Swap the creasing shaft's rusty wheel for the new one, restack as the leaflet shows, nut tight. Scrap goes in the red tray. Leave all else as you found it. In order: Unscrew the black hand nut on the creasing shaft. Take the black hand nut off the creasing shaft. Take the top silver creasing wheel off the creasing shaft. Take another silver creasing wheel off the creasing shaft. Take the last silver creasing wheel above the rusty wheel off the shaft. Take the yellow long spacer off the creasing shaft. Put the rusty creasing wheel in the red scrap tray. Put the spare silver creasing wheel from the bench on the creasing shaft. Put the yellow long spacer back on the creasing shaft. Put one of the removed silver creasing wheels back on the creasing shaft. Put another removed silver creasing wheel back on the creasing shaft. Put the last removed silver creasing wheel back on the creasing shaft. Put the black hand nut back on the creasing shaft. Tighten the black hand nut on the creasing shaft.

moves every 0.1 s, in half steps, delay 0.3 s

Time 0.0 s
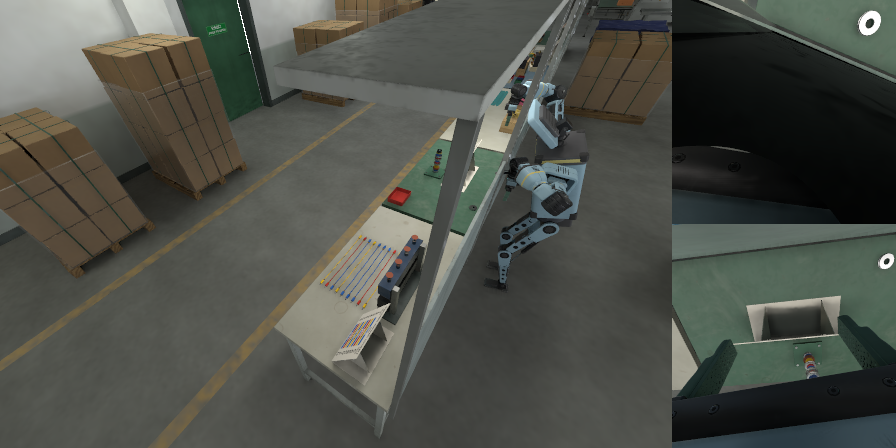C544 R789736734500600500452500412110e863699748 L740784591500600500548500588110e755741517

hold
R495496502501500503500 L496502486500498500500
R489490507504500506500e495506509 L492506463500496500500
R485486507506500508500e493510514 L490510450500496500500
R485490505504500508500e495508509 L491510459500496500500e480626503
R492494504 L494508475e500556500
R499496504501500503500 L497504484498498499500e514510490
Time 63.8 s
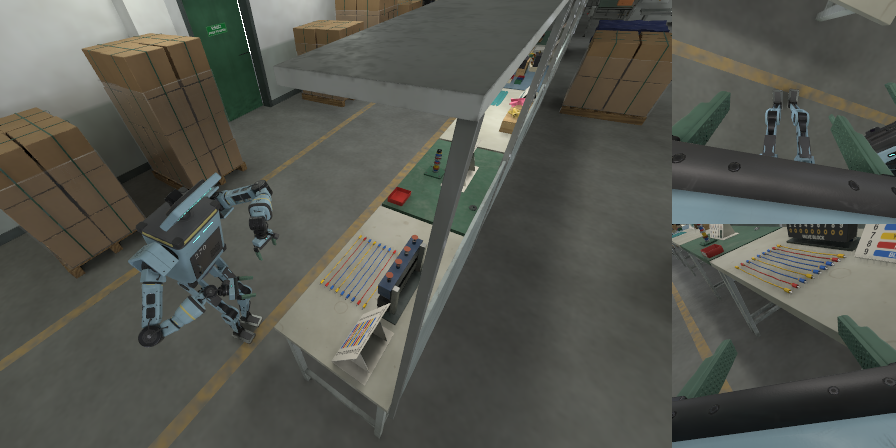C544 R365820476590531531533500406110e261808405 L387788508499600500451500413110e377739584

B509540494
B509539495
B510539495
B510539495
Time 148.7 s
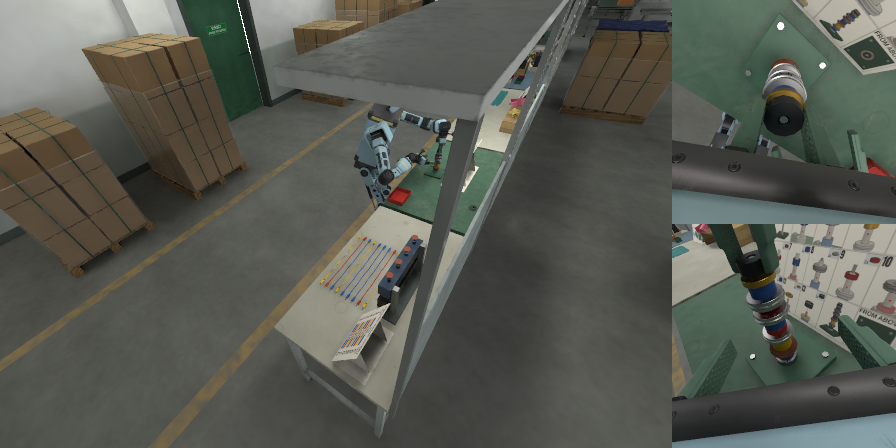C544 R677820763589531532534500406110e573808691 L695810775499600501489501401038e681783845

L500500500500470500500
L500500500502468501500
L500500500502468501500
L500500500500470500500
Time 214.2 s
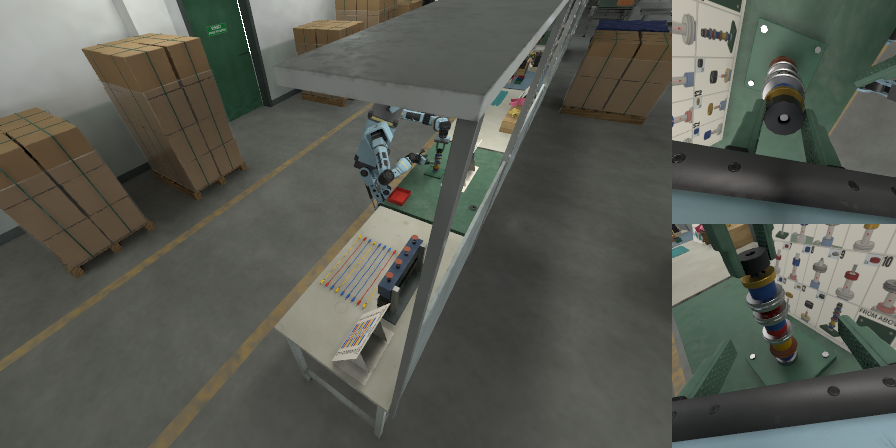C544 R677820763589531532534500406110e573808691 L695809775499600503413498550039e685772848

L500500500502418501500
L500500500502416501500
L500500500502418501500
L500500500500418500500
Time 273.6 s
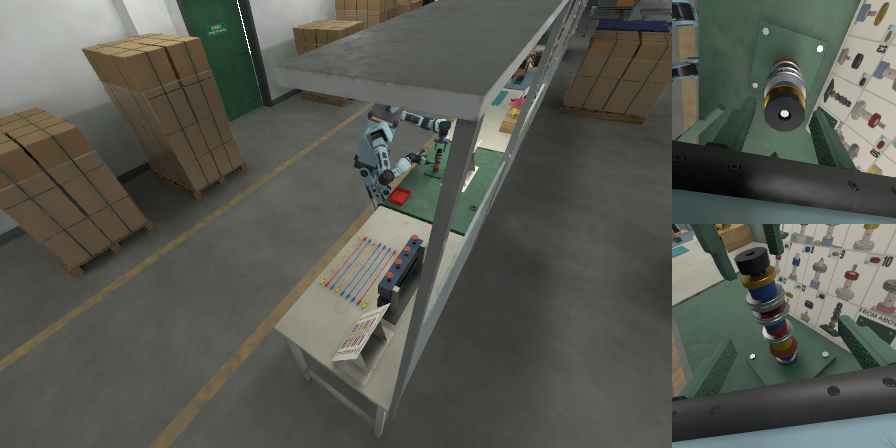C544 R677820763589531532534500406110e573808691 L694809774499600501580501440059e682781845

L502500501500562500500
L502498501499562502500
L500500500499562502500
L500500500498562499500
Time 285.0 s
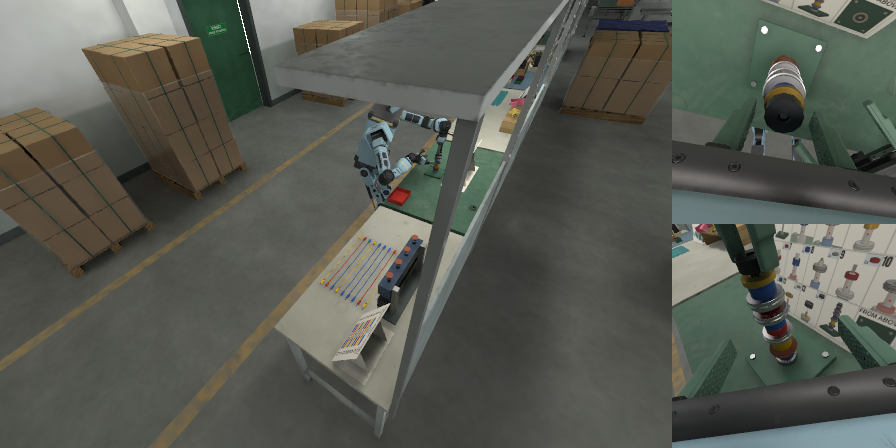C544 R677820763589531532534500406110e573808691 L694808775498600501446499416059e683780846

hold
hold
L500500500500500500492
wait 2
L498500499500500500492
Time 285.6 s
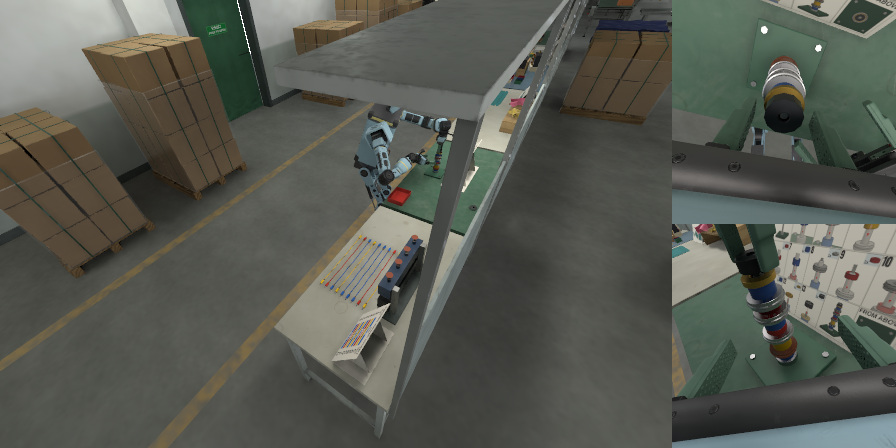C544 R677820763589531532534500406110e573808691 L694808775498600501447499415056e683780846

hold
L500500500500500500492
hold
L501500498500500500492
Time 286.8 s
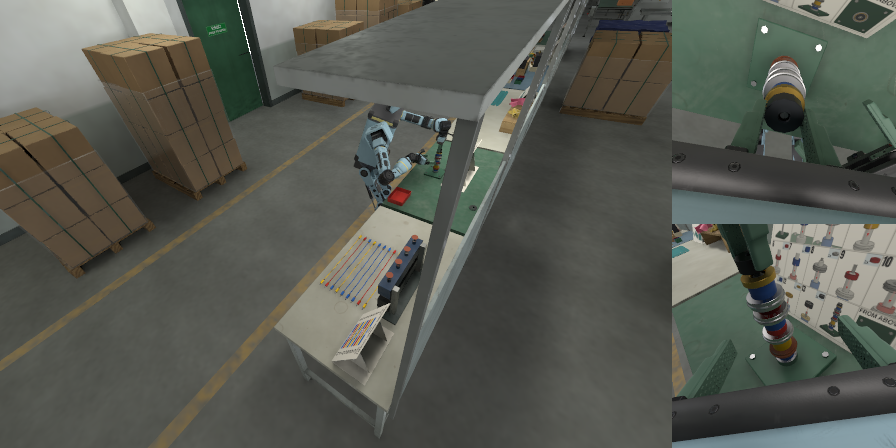C544 R677820763589531532534500406110e573808691 L694808775498600501447500415038e683780846

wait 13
L500500500500496500500
L500500500500486500500
L500500500500480500500
L500500500500478500500
L500500500500478500500
L500500500500478500500
L500500500500478500500
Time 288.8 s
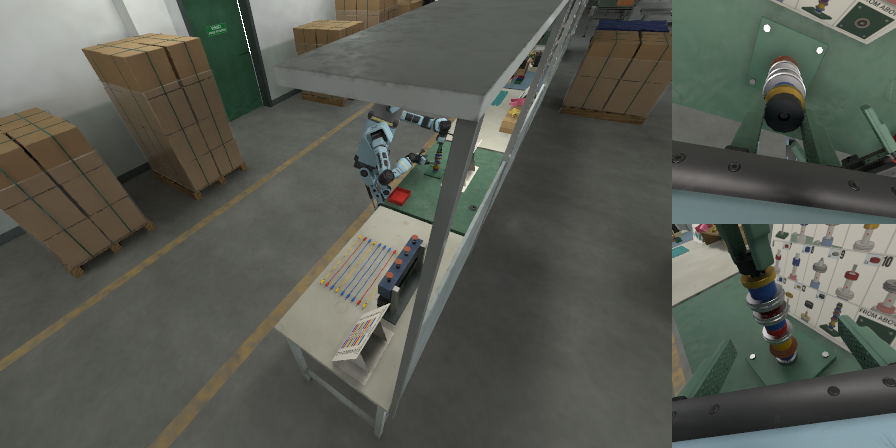C544 R677820763589531532534500406110e573808691 L694808775498600501456500410038e683780846

L500500500503478499500
L500500500503478499500
L500500500500478500500
L500500500500478500500
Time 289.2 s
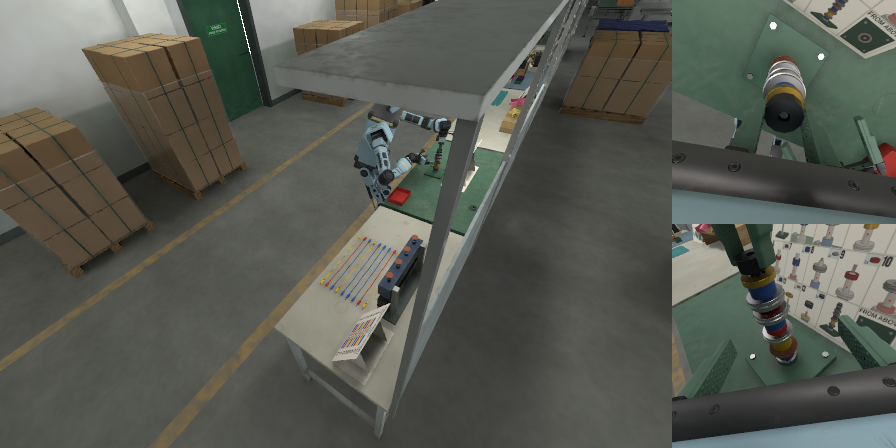C544 R677820763589531532534500406110e573808691 L694808775498600500471500404038e682781845

L500500500500478500500
L500500500500480500500
L500500500500480500500
L500500500500478500500
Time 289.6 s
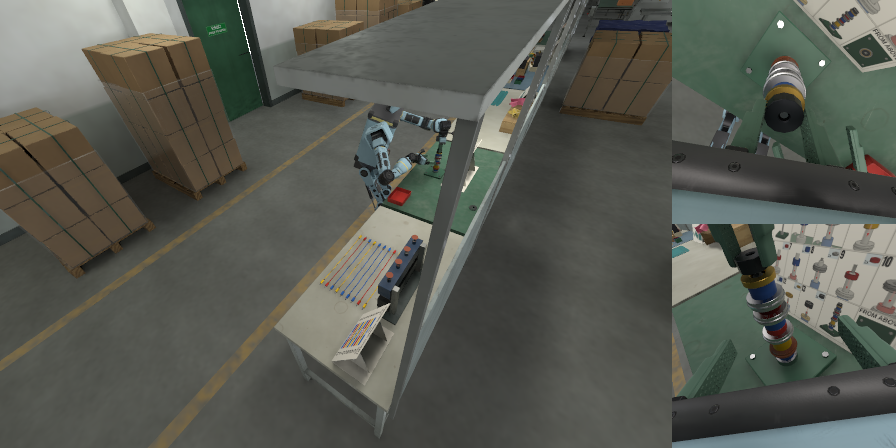C544 R677820763589531532534500406110e573808691 L694808775498600501487501401038e682782845

L500500500500478500500
L500500500501478498500
L500500500501478498500
L500500500502478501500
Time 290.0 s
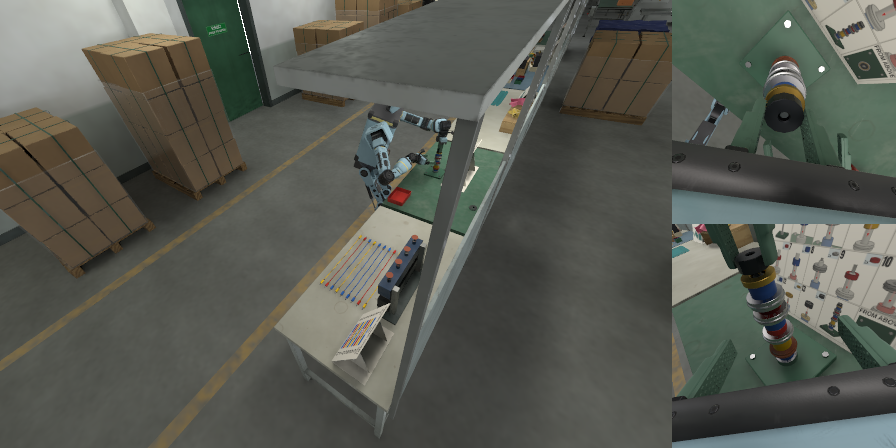C544 R677820763589531532534500406110e573808691 L694808775498600500503500400038e681783845

L500500500502478501500
L500500500500478500500
L500500500500480500500
L500500500500480500500
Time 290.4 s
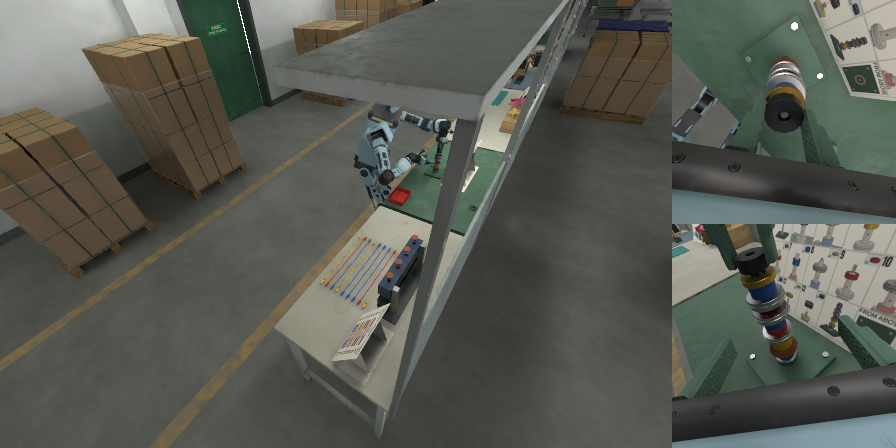C544 R677820763589531532534500406110e573808691 L694808775498600501520501402038e681783844

L500500500500478500500
L500500500500482500500
hold
hold
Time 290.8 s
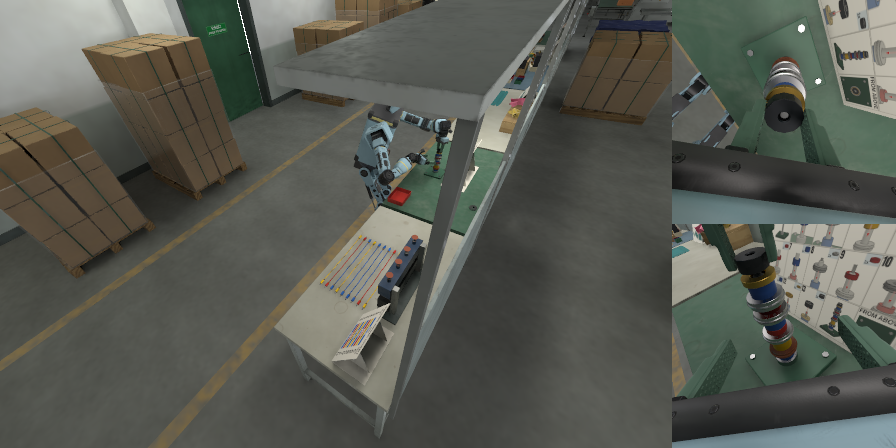C544 R677820763589531532534500406110e573808691 L694808775498600501535501406038e681783844

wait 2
L500498500
Le505490504
hold
L500496500e504488506
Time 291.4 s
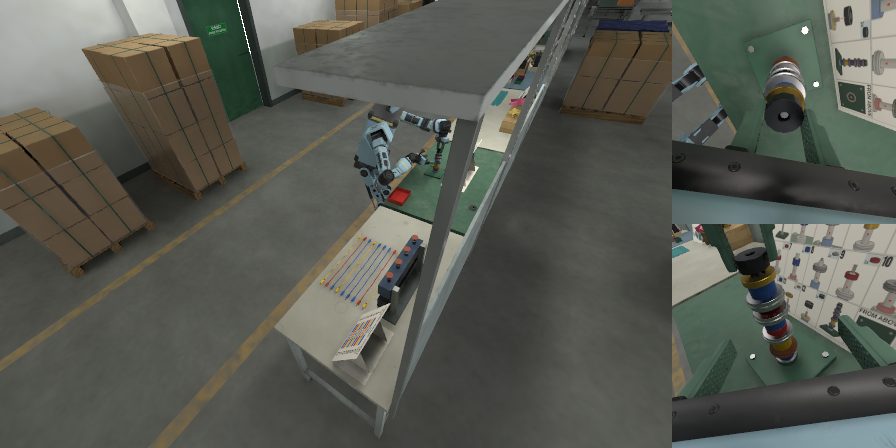C544 R677820763589531532534500406110e573808691 L694808775498600500540501408038e681783844

Le505488504
hold
L500500500e503492503
L501496498e503488503
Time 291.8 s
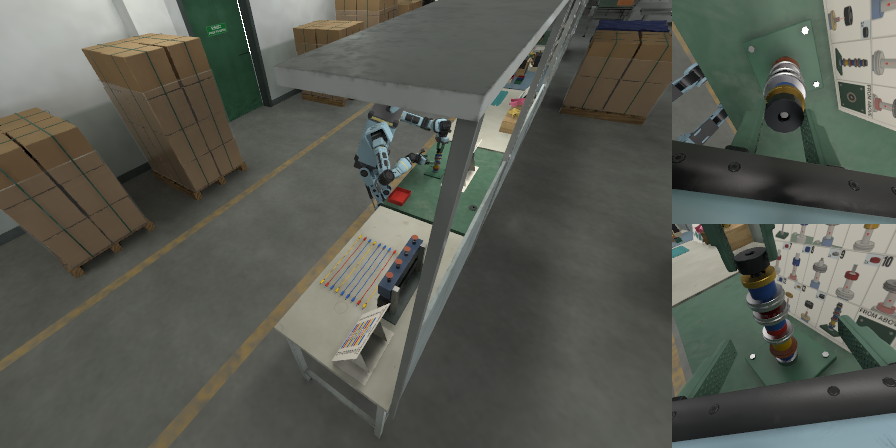C544 R677820763589531532534500406110e573808691 L694808775498600501540501408038e682781845

L501496498e503488503
L500498500e503492503
L500496500e503492503
Le501494503
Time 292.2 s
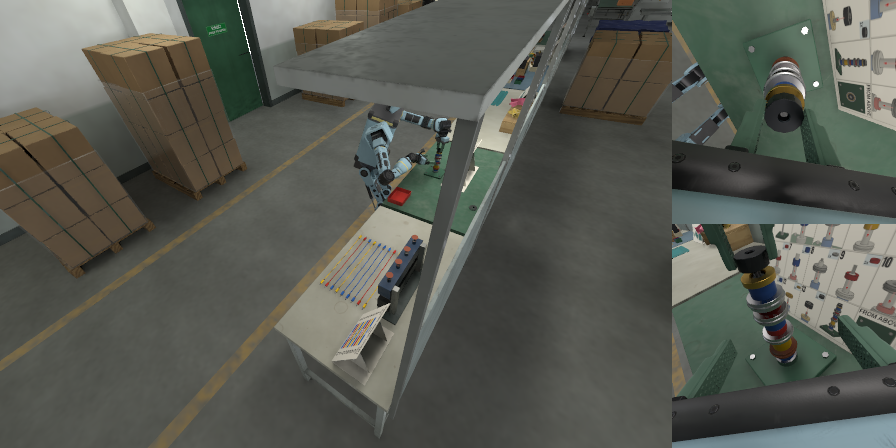C544 R677820763589531532534500406110e573808691 L694807775498600501540501408038e683779846

hold
hold
hold
hold
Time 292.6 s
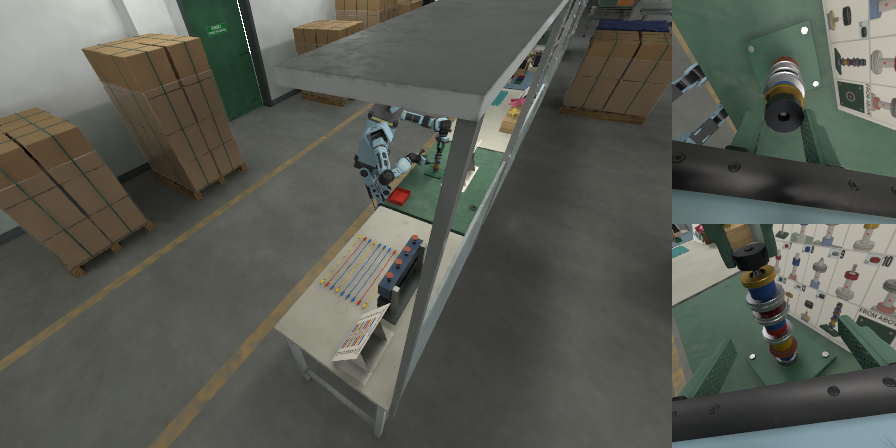C544 R677820763589531532534500406110e573808691 L694807775498600501540501408038e683778846

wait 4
L498500499
L498502499
L500504500
L500504500
hold
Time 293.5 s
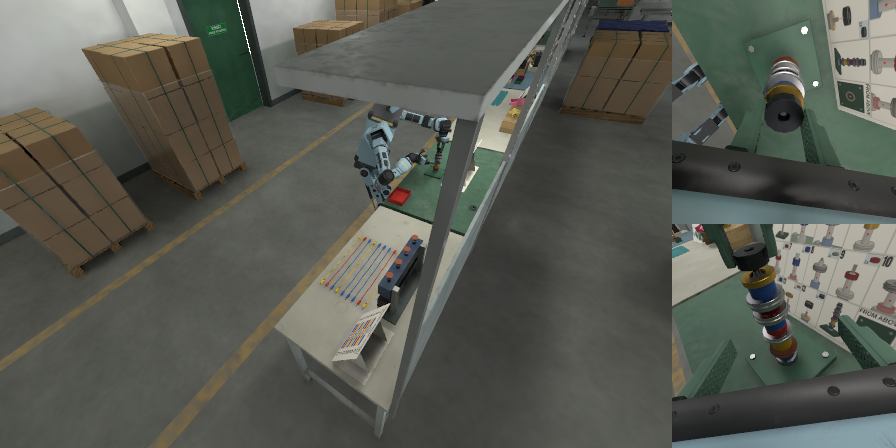C544 R677820763589531532534500406110e573808691 L694807775498600501540501408038e683778846

hold
L500500500
hold
hold
L500500500500500500521
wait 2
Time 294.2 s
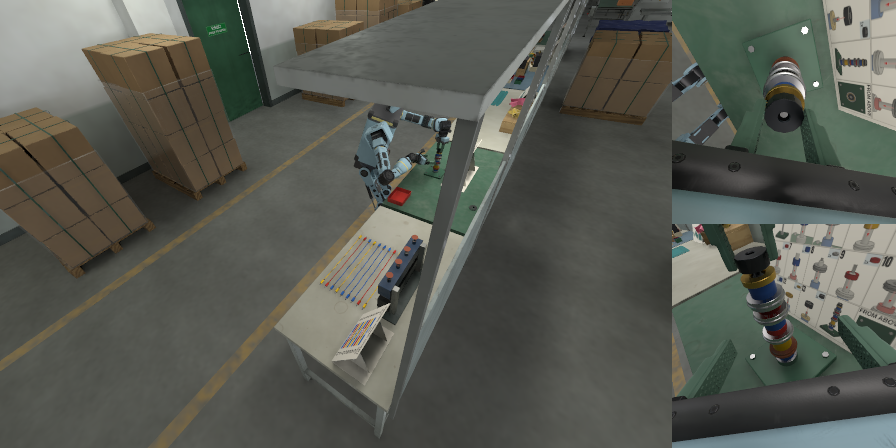C544 R677820763589531532534500406110e573808691 L694808775498600501540501408038e683778846

hold
hold
hold
hold
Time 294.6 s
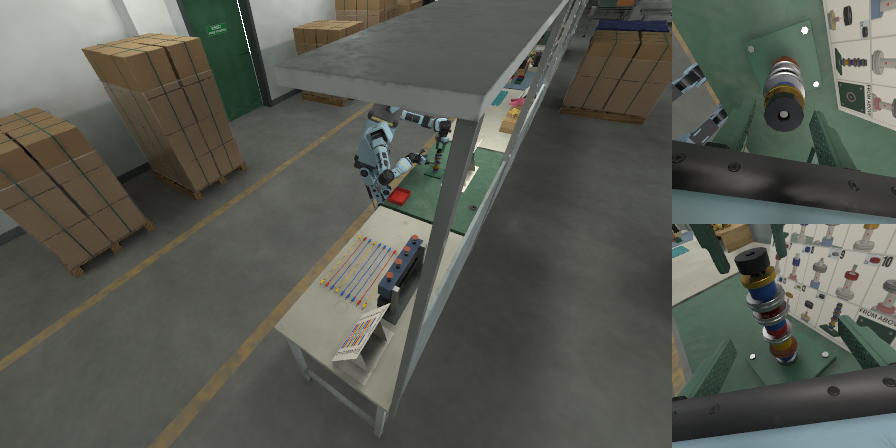C544 R677820763589531532534500406110e573808691 L694808775498600501540501408059e683778846

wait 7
L500504500499500497494
L499508502497500497500e507498511
L501506503499500497500
hold
hold
L499500497500500500494
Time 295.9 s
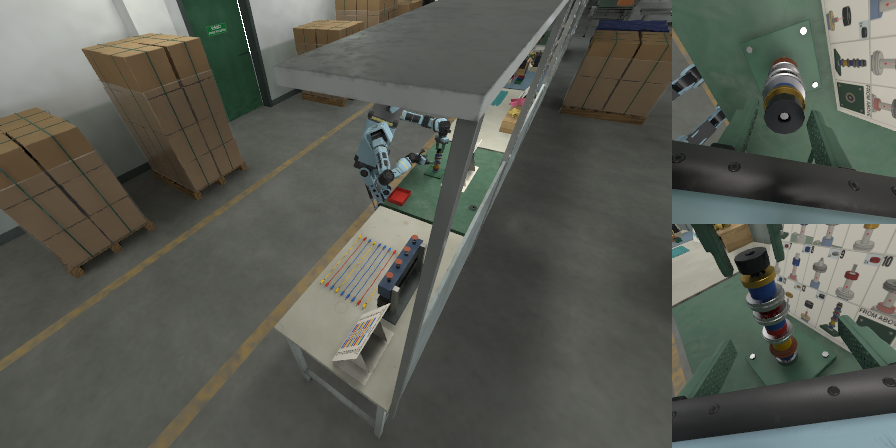C544 R677821763589531532534500406110e573808691 L694809775500600500540500408053e684778848

hold
L500500500500500500494
hold
L500500500500500500494
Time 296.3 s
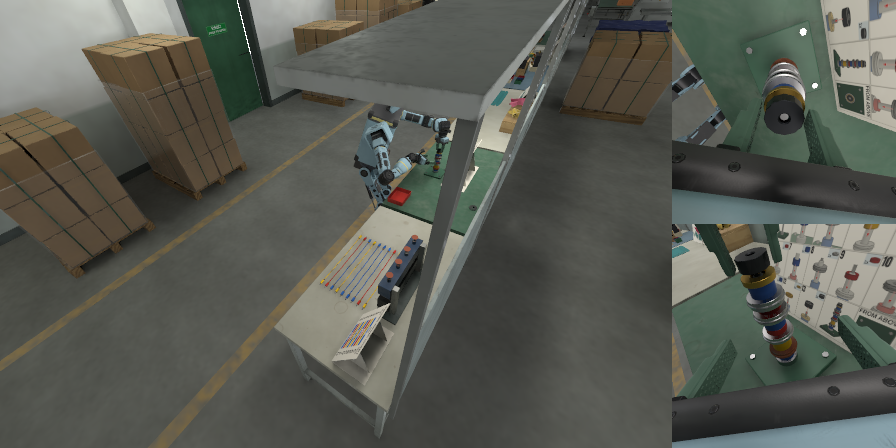C544 R677820763589531532534500406110e573808691 L694809775500600500540500408047e684778848

L500500500
L500500500500500500494
hold
hold
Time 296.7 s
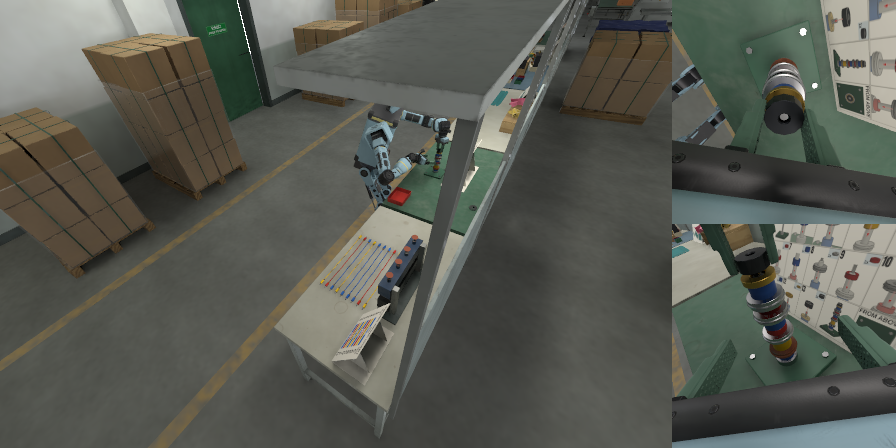C544 R677820763589531532534500406110e573808691 L694809775500600500540500408038e684778848

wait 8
L500498500e503492503
L500496500e505486504
L500494500e504484506
L500492500e504484506
L500490500e505482504
L500500500e498504499
hold
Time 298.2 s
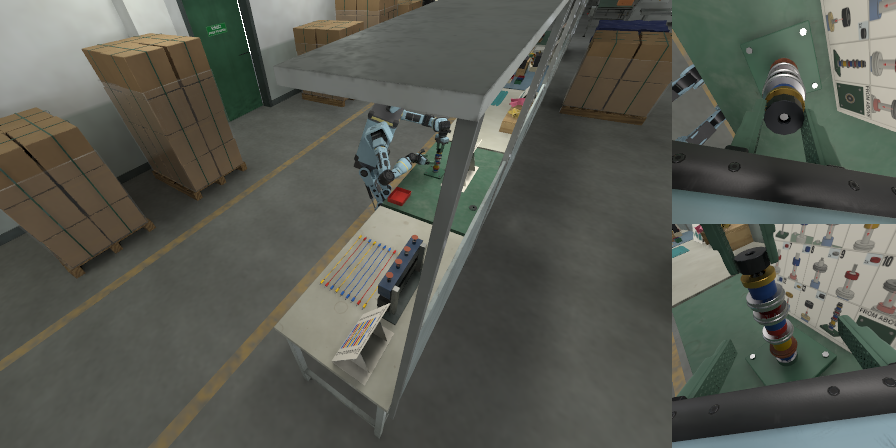C544 R677820763589531532534500406110e573808691 L694809775500600500540500408038e685775849

hold
L500500500
hold
hold
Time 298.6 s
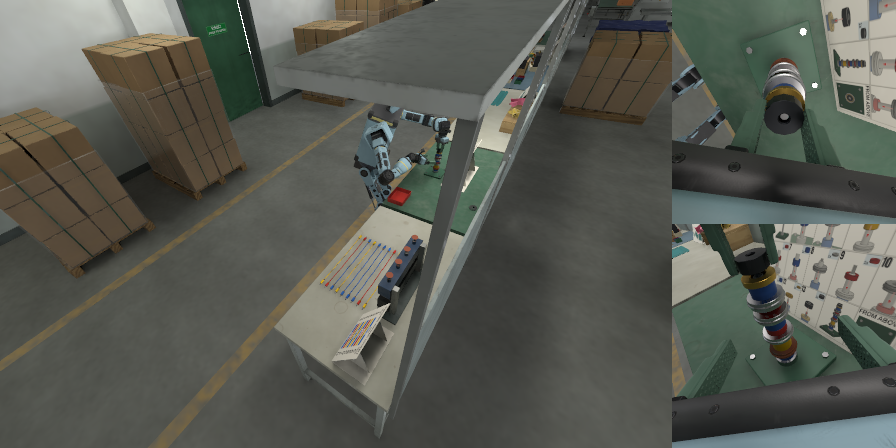C544 R677820763589531532534500406110e573808691 L694809775500600500540500408038e685776848

L500498500500488500500e503490503
L500496500500478500500e506480506
L500496500500472500500e506476506
L500498500500470500500e504476506
L500498500500470500500e504476506
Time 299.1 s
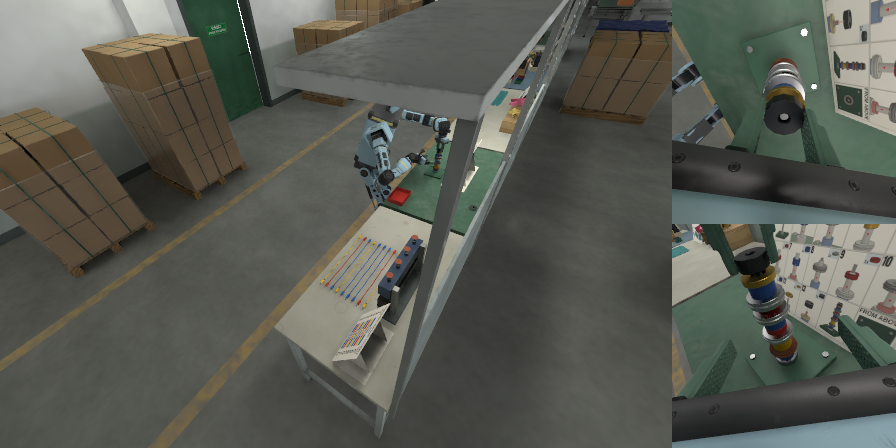C544 R677821763589531532534500406110e573809691 L694809775500600500547500412038e685774849

L500500500500470500500e504476506
L500500500500470500500e503486503
L501498498498470499500e499496502
L500500500500468500500e500502500
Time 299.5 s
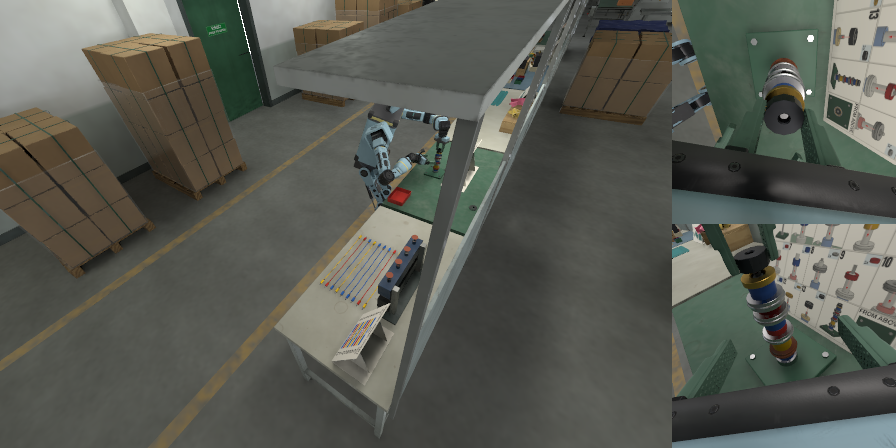C544 R677821763589531532534500406110e573809691 L694809775500600500566500425038e686769850

L500498500500468500500
L500500500500470500500
L500496500500470500500
L500500500499470502500
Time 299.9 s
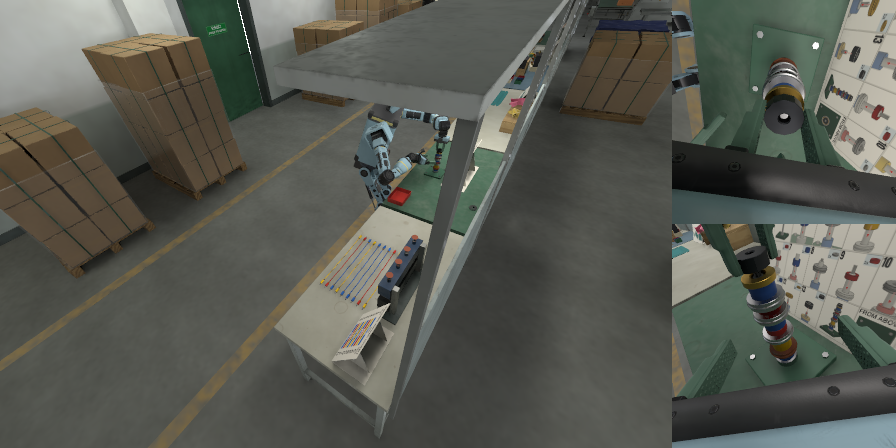C544 R677821763589531532534500406110e573809691 L694809775500600500582500442038e686769850

L500502500500470500500
L500500500500470500500
L498498499500472500500
L500498500500482500500
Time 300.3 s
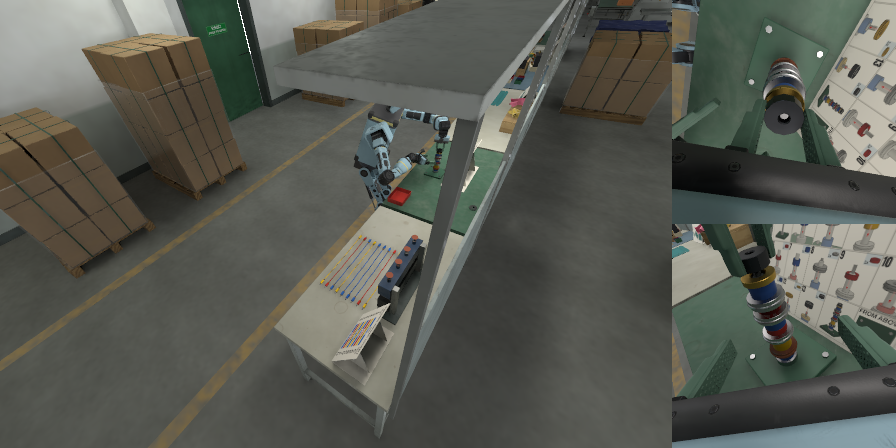C544 R677820763589531532534500406110e573809691 L695809775500600500593500462038e686770850

L500500500
hold
hold
hold
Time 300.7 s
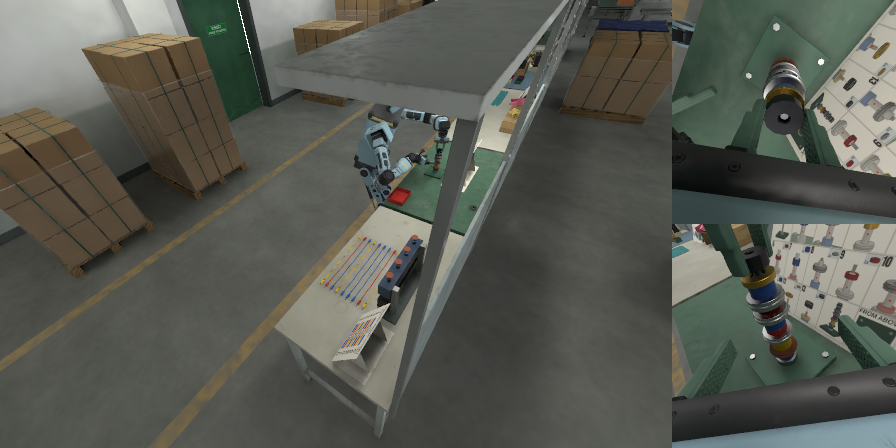C544 R677820763589531532534500406110e573809691 L694809775500600500597500475038e686770850

L500498500
L500496500
L500494500
L500494500
L500494500
L500494500
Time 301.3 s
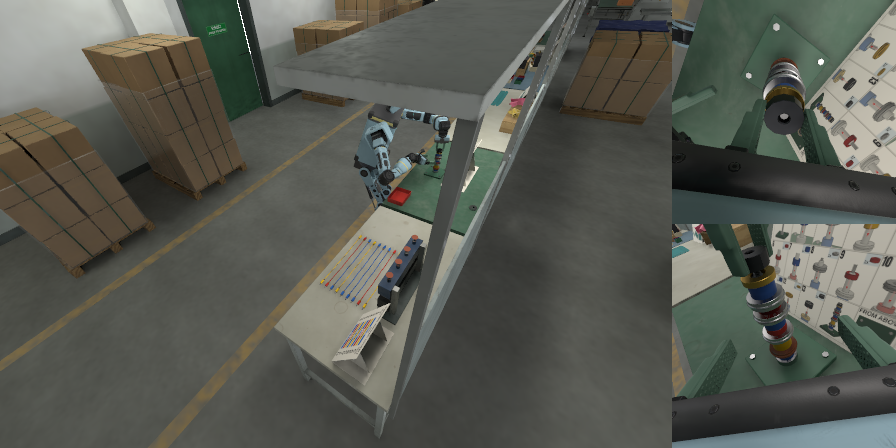C544 R677820763589531532534500406110e573809691 L694808775500600500597500475038e686770850

hold
L499496502
L499494502
L500490500
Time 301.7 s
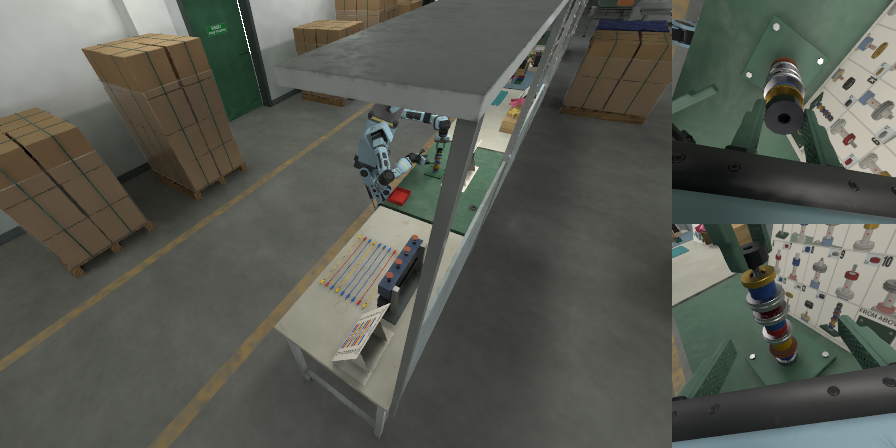C544 R677820763589531532534500406110e573809691 L694807775500600500597500475038e686769850

L500490500
L498490499
L500490500
L500488500
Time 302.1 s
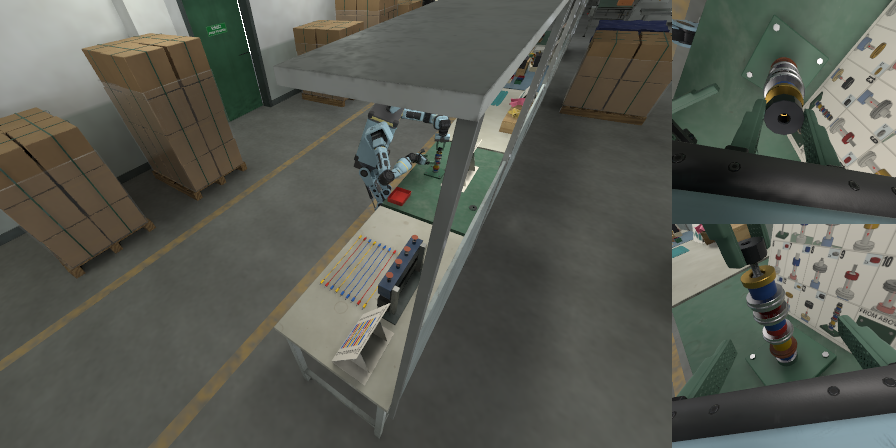C544 R677820763589531532534500406110e573809691 L694806775500600500597500475038e686768850

L500488500
L500488500
L500488500
L502488501
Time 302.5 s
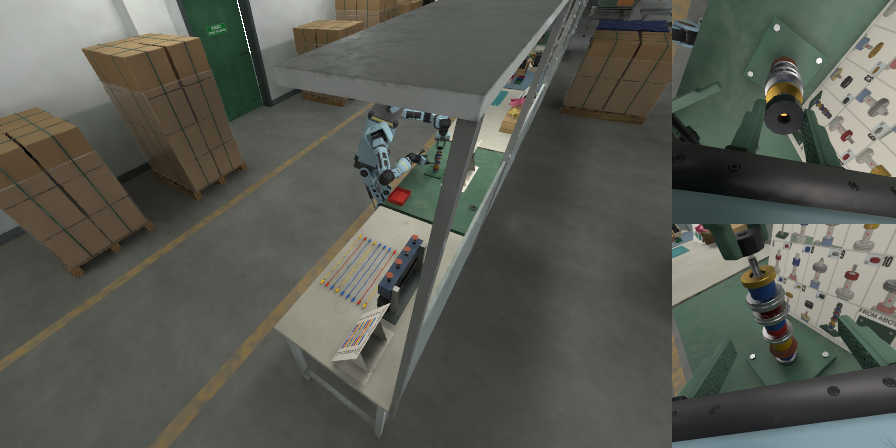C544 R677820763589531532534500406110e573809691 L694804775500600500597500475038e686767849

L502490501
hold
hold
hold
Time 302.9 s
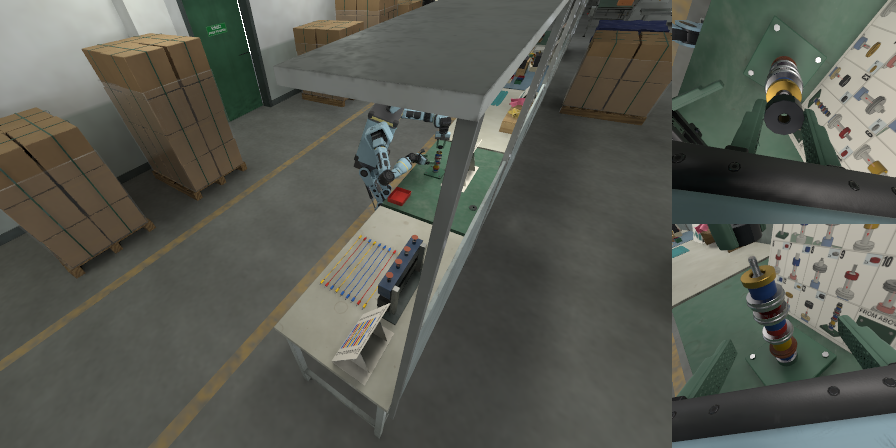C544 R677820763589531532534500406110e573809691 L695801775500600500597500475038e686766849

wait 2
R501498503499502502500 L501500509499514496500e504492512
R503498503499502502497 L502500518500528494500e510484527
R504498506499502502500 L504500525501532492500e511486529
R504502506499504504500 L504502525501532492500e509496529
R504498506499504504500 L505496523499534491500e509496529
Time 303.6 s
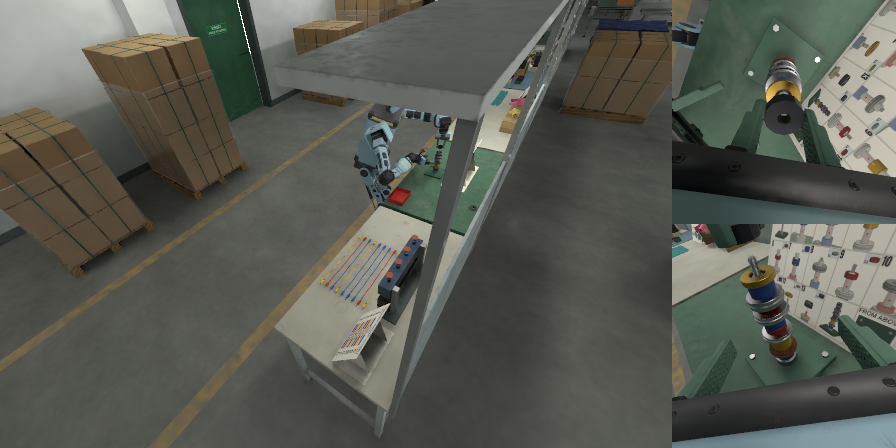C544 R677820763589532531533500406109e574809691 L695801776502600500595498468038e687764852

R504500506501504504497 L505498523501534492500
R504502506501504504500 L505500523501532492500
R504500506499504504500 L505496523501532492500
R504500508 L505498523501532492500
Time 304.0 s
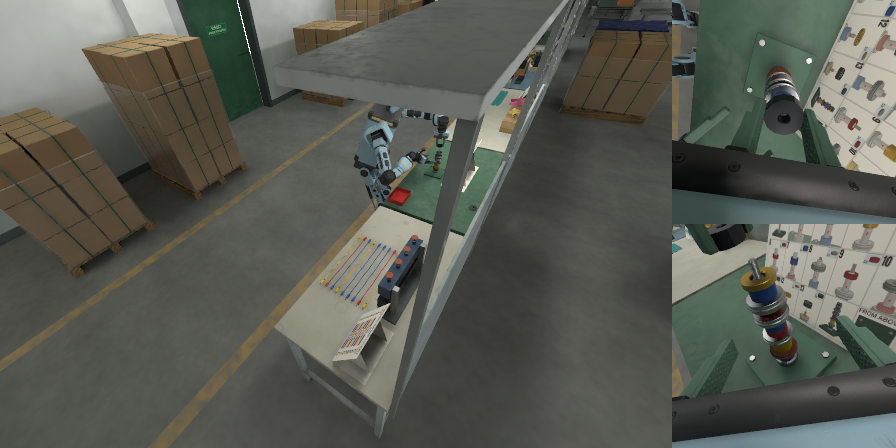C544 R678820764589534529531500405104e577810693 L696801781508600498584492446038e689764858

R504498508499502504497 L505498523501532492500
R504500506499504504500 L503498520501532492500
R505500504499504504500 L505498521501532490500
R505500504499504504500 L505500523501532490500
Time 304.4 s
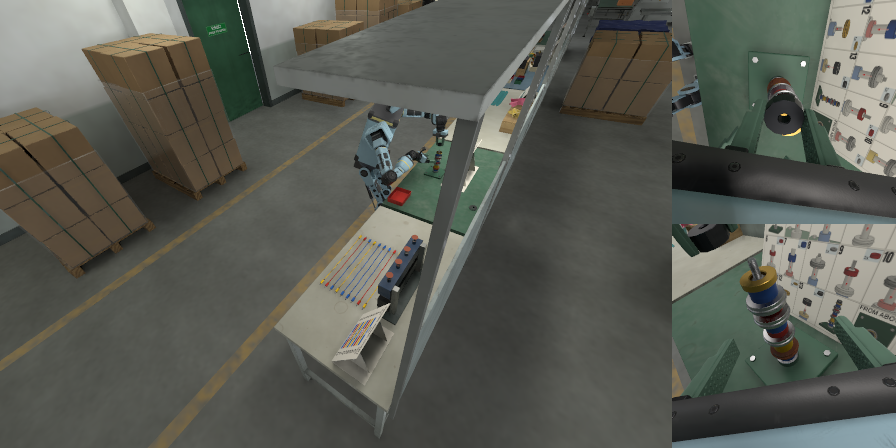C544 R679820766589537527529500404101e580811694 L697801786514599496568487427038e690764864

R505498504499504502497 L503500522499534491500
R502500505501504503500 L503500522501534492500
R502500505501504504500 L505498521501532492500e503494535
R504498506499504504500 L503496520501532492500e503492535
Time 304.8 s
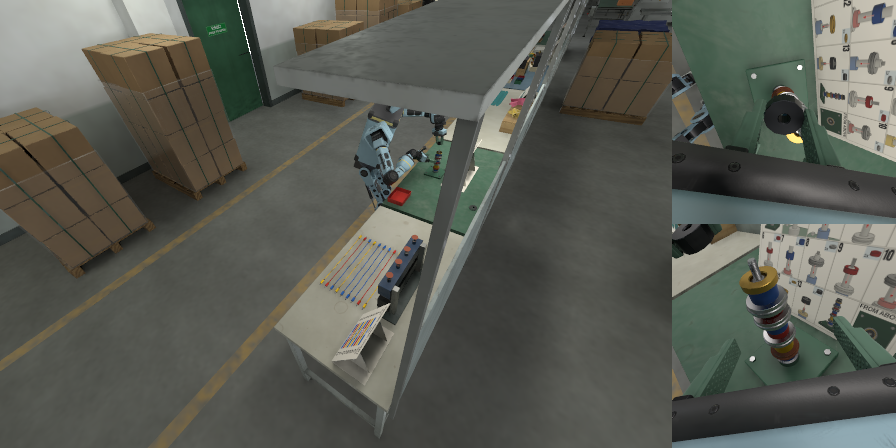C544 R680820767589539524526500403098e583813696 L698801791520598492547484413038e691764871

R504498506499502504497 L503496520501532492500e502496537
R505500504499502504507 L503500520501532492500
R505498504499504502500 L503498520501532492500
R504502506499504504500 L501500522501534492500
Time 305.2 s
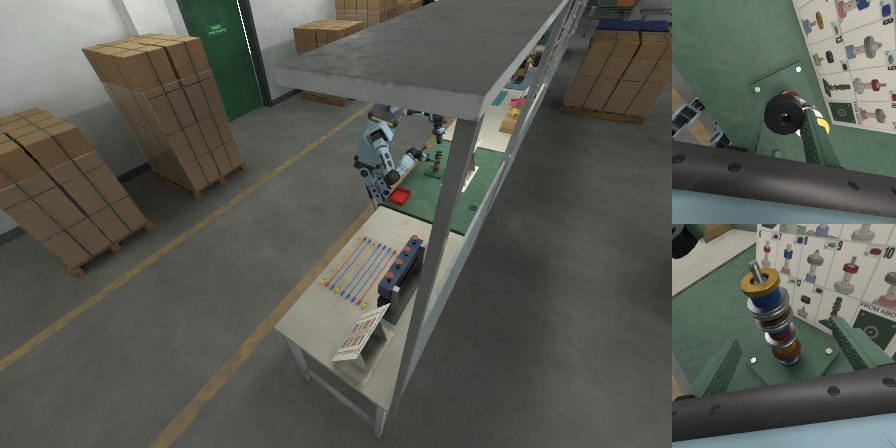C544 R681820768588542521523501403095e586814697 L698801795524596487523482404038e692763879

R502502505499504504497 L503498522499534491500
R504500506499504504500 L503496522499532491500
R504500506 L503498522501532492500
R505500504499504504500 L503498520501532490500
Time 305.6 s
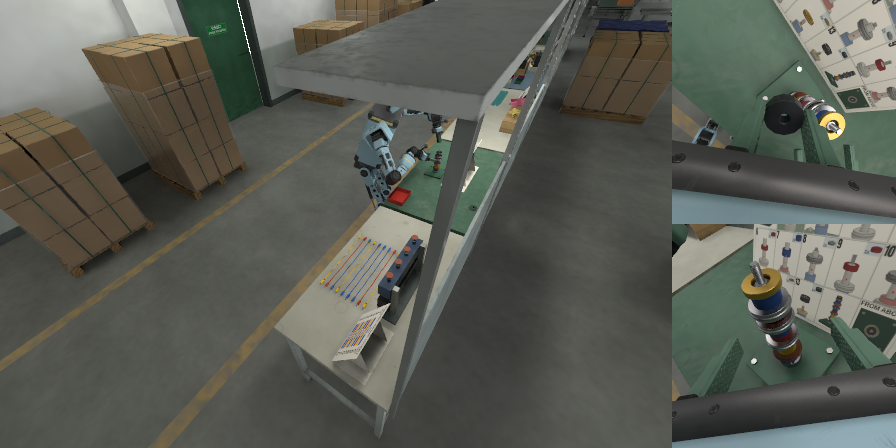C544 R682820769588544519521500402095e589815699 L699801800526595481497482402038e692764887

R505500504501504504496 L503498520501532490500
R504498506501504504500 L503498520501532492500
R504500506 L503500522501532492500
R504500506499504504500 L501500522499532491500e492498542
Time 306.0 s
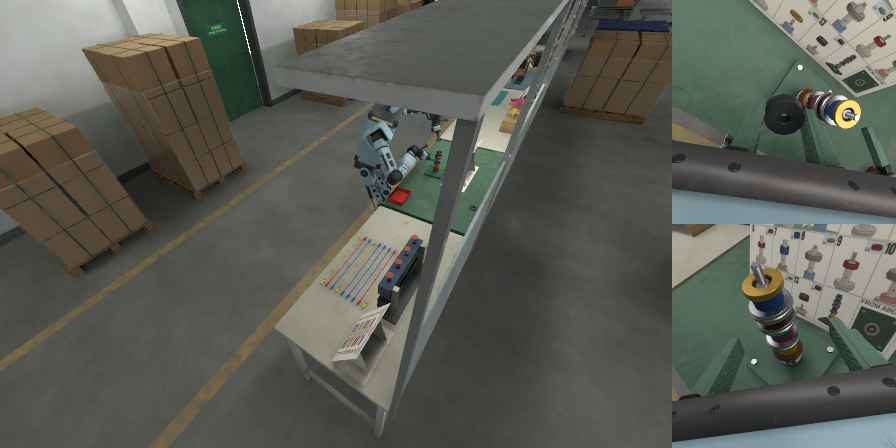C544 R683820770587546516518500402088e592816701 L700800804527593475473483405038e691765894

R504500506499504504497 L501500522499534491500
R504498506499504504507 L503498522501534492500
R504498506 L503498520501532492500
R502500505499504502500 L503498520501532492500
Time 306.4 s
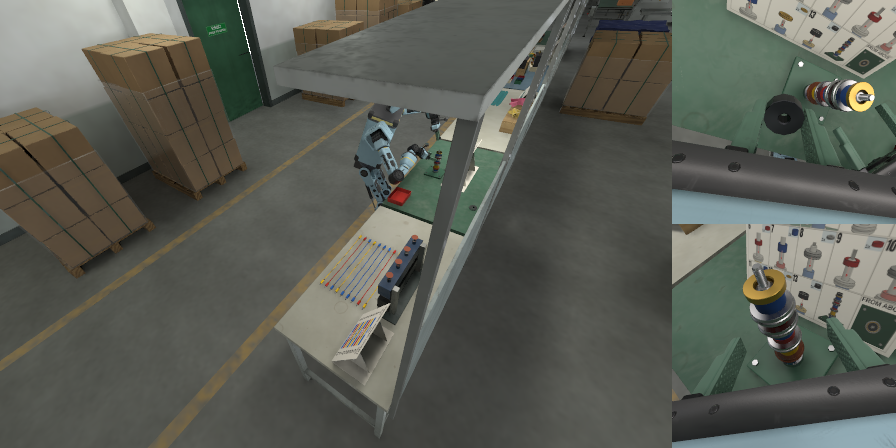C544 R684820771586549514515501401085e596817703 L700800809527591469449485415038e689765903

R503500503499504504497 L501500522501532492500
R504498506499504504507 L501498522499532491500
R504500506499504504500 L501498522500532489500
R505500504 L501498522501532490500
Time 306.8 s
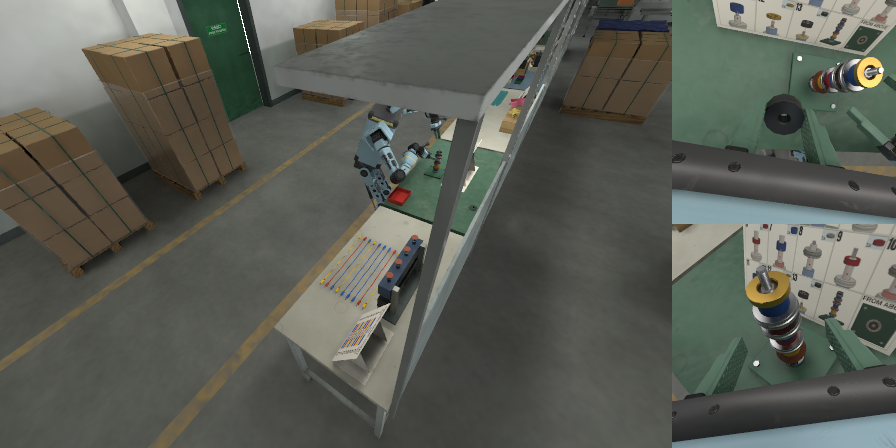C544 R685820772586551511513500401085e599817705 L701800814524590463429490430038e687766911

R505500504499502504497 L501498522501532492500
R504500506501504504500 L501498522501534492500
R502500505 L501498522501532492500
R501498503499502502500 L502498513499518496500
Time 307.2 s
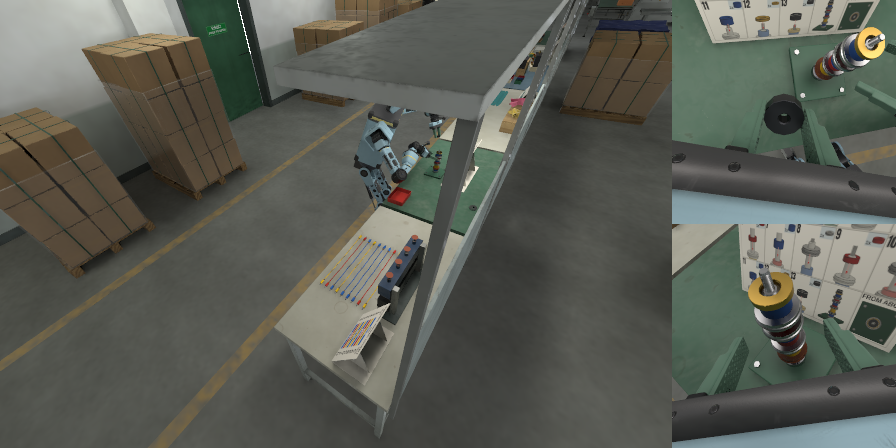C544 R686820773584553509511500401082e602818707 L701800818520588458414496449038e683767917

hold
R500500500 L500500500500500500500
hold
R502500501500500500503
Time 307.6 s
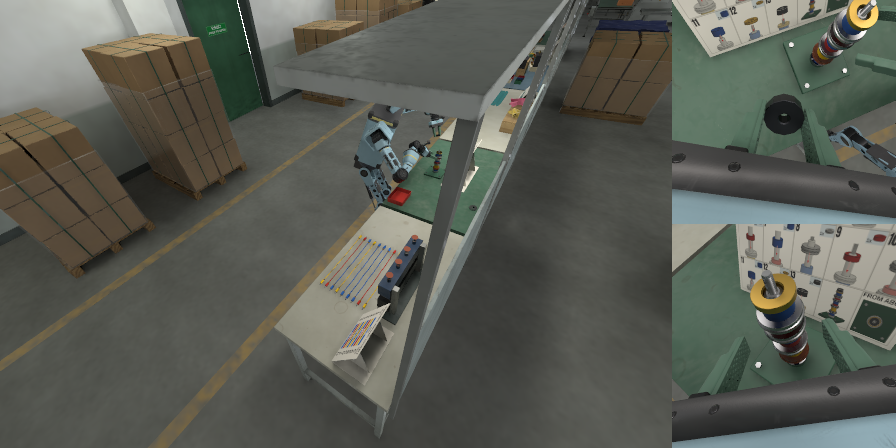C544 R686819774584554507509500400079e603818708 L701800822516587454406500465038e681768921

R514500503
R527500503500500500495
R531500502
R531498502
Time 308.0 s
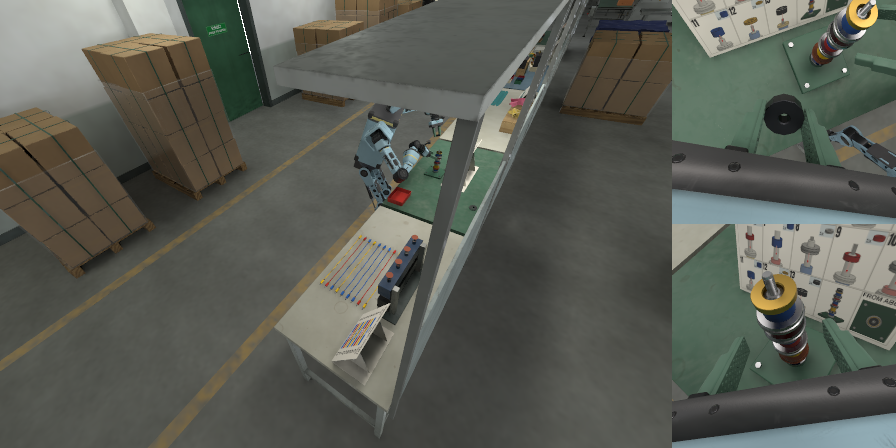C544 R687819774583555507509500400082e604818709 L701800822516588454406500465038e681768921

R529498502
R527498501
R516500502
R506500500500500500503
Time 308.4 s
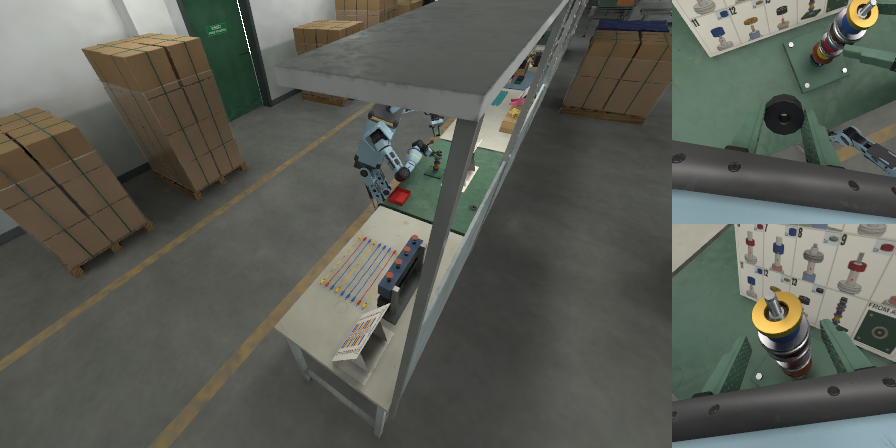C544 R694819775583555507509500400075e608817711 L701800822516588455406500465038e681768921

hold
R500500500500500500495
hold
hold
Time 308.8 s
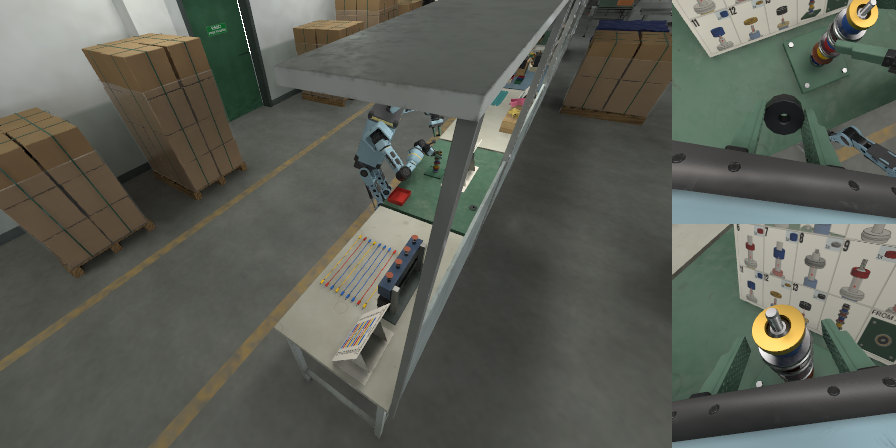C544 R696819775583555507508500400078e610816712 L701800822516588454406500465038e681768921

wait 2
R502500501500500500493
hold
R502500501
hold
